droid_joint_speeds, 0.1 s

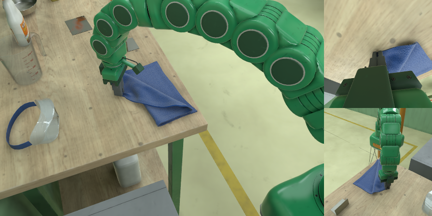R joints -44 18 3 13 -4 25 -16, 629 473 15, 0 0 -100, 82 -57 0, 5. Camera -78 571 728, 62 -22 -76, -36 -93 -2

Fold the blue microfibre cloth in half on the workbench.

[0.00, 0.00, 0.00, 0.00, 0.00, 0.00, 0.00, 0.93]
